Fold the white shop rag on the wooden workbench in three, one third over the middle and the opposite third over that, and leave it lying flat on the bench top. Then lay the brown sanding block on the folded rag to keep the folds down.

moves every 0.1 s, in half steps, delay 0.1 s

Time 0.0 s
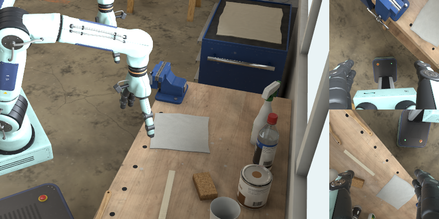C536 R482718540500600500452500588153t500408677i515590678m485590678e398630520 L445714652500600500548500413152t500592677i515409678m485409678e358634665

hold
R501502506500504500500t500504500i500497500m500497500
R503504512500512500500t500507500i500493500m500493500
R505506522499520498500t500510500i500490500m500490500
R506510530499528498500t500510500i500490500m500490500
R508514538499538498500t500509499i500490499m500490499
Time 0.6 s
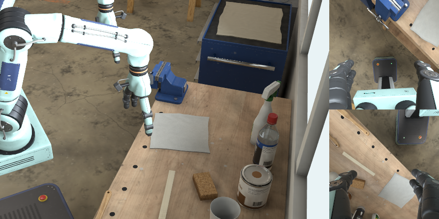C536 R483719544501600500461501592141t500417677i515581679m485581679e399630521 L445714652500600500548500413152t500592677i515409678m485409678e358634665

R509516546499546498500t500507499i500490499m500490499
R511518552499550498500t500506500i500490500m500490500
R511520556499552498500t500506500i500490500m500490500
R511520556500554496500t500507500i500489500m500489500
R511518556500554496500t500508500i500488500m500488500
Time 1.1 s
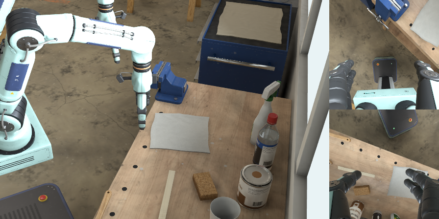C536 R486724556502600498504502600114t500429677i515565678m485565678e405632523 L445714652500600500548500413152t500592677i515409678m485409678e358634665

R511518556500556496500t500508500i500488500m500488500
R511520556501556497500t500508500i500488500m500488500
R513520555503554497500t500508500i500489500m500489500
R513520555502554495500t500509500i500489500m500489500
R511518556502556495500t500509500i500489500m500489500
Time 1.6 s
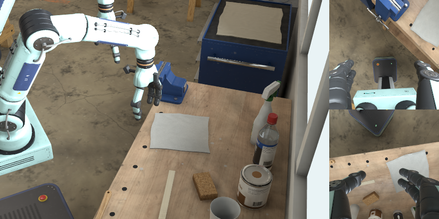C536 R489729571504600497551500586084t500441677i515548678m485548678e413634528 L445714652500600500548500413152t500592677i515409678m485409678e358634665

R511518556500556496500t500509500i500488500m500488500
R511518556502554495500t500510500i500488500m500488500
R511520556502554495500t500510500i500495500m500495500
R511520556502554495500t500511500i500495500m500495500
R512520558502554495500t500511500
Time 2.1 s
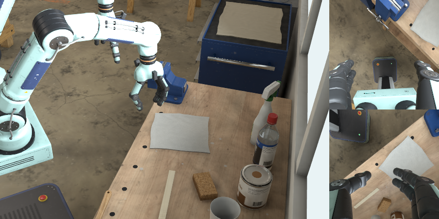C536 R492734585506600496586497551055t500456677i515533678m485533678e421637536 L445714652500600500548500413152t500592677i515409678m485409678e358634665

R512520558502556495500t500503500i500499500m500499500
R513518555504556494500t500508498i500492498m500492498
R512520554504554494500t500502500i500499500m500499500
R511522552504550494500t500505500
R510526548502546495500t500506499i500497500m500497500
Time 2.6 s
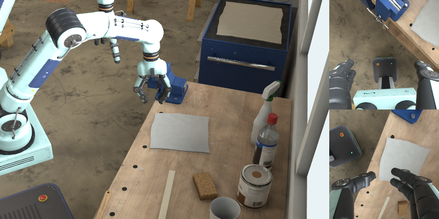C536 R496740600507600494600493503040t500466676i515528677m485528677e428641546 L445714652500600500548500413152t500592677i515409678m485409678e358634665

R508528544503542497500t500515496i500490497m500490497e524520531
R508532538503538497500t500500501i500502500m500502500
R508536534503534497500t500496502
R507538532503530497500
R506540530503526497500m500503501
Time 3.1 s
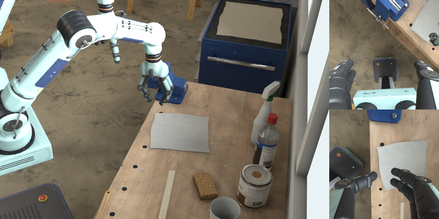C536 R498748611508599493594490468037t500470676i515529677m485529677e434646555 L445714652500600500548500413152t500592677i515409678m485409678e358634665

R505540526503524497500
R504540524504524498500
R505536522504520498500
R506530519501518497500
R502524514501514497500
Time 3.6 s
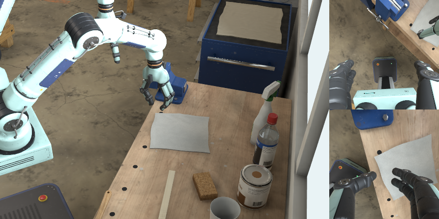C536 R500758617508599494585490449040t500469677i515530678m485531678e438651562 L445714652500600500548500413152t500592677i515409678m485409678e358634665

R501518513502510499500
R501510506502506499500
R501504502
hold
hold
R501502502
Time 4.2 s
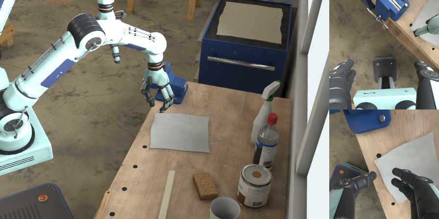C536 R500761619509599494581489443040t500469677i515530678m485531678e440653565 L445714652500600500548500413152t500592677i515409678m485409678e358634665

R502514504
R502528504
R504542505
R505548507
R503538507
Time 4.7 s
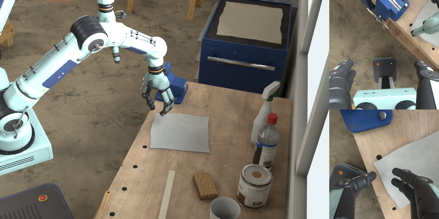C536 R500768620509599494582489443040t500469677i515530678m485531678e441655567 L445714652500600500548500413152t500592677i515409678m485409678e358634665

R502528506
R501522502
R502518499
R500512500
R500506500
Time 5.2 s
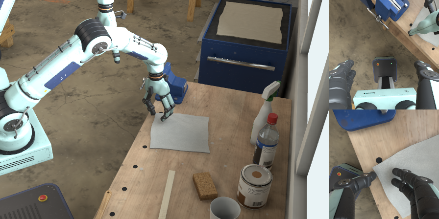C536 R501775621509599494582489443040t500469677i515530678m485531678e444659569 L445714652500600500548500413152t500592677i515409678m485409678e358634665

R500504500
R500504500
R500506500t500499500
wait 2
Rt500501500i500499500m500498500
R504504498t500504500i500496500m500495500
R505504496m500495500
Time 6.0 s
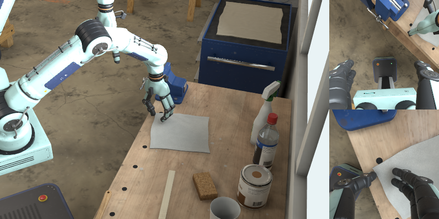C536 R501775621508599494582490443039t500469676i515530678m485530678e444660569 L445714652500600500548500413152t500592677i515409678m485409678e358634665

R507504495t500504500i500496500m500495500
R507504495t500504500i500496500m500495500
R507504495t500504500i500496500m500495500
R507504495i500496500m500495500
R507504495t500504501i500496501m500495500
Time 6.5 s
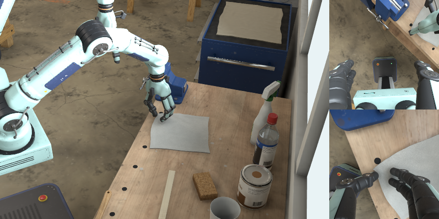C536 R502776620508599494582490443026t500475676i515524678m485522678e445660569 L445714652500600500549500413152t500592677i515409678m485409678e358634665

R507504495i500496501m500495500
R507504495t500504500i500495500m500495500
R507504495t500505500i500494500m500495500
R507504495t500505500i500494500m500495500
R507504495t500505500i500495500m500495500
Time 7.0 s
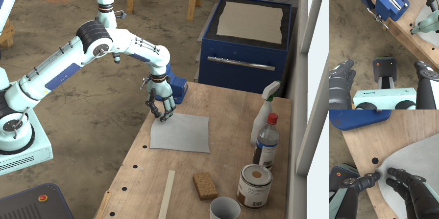C536 R504776620508599494582490443014t500480676i515517678m485515678e445661568 L445714652500600500548500413152t500592677i515409678m485409678e358634665

R506504493t500505500i500494500m500495500
R507504495t500505500i500494500m500495500
R507504495t500505500i500494500m500495500
R505504496t500505500i500494500m500495500
Rt500505500i500494500m500494500
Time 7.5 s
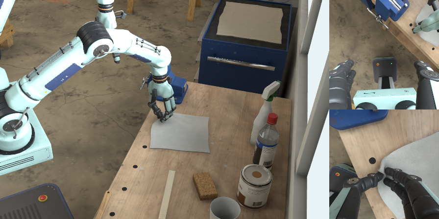C536 R505776619509599494582490443000t500486677i515510679m485508678e446661568 L445714652500600500548500413152t500592677i515409678m485409678e358634665

Rt500506499i500493499
Rt500508497i500493497m500494497
Rt500520490i500484492m500484492
Rt500530483i500476487m500476487
Rt500532482i500474486m500475487
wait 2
